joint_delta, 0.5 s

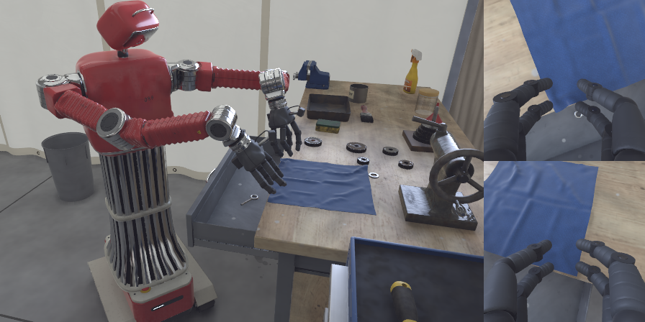R joints 87 -16 -50 37 61 -67 70, 703 219 209, 30 57 -77, 89 -46 0, 32, tips 18 -24 147, 18 24 147, -18 24 147, -18 -24 146. L joints 84 66 -63 111 -109 97 -27, 543 390 204, 31 14 -94, 39 -92 -1, 32, tips 18 24 146, 18 -24 146, -18 -24 147, -18 24 146. Torso joints 330. Camera 1447 -352 744, -76 47 -45, 52 85 1

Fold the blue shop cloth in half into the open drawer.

R468491503483492556475501t500500500i500500500m500500500r500500500 L468499488490475459500501t500500500i500500500m500500499r500500500
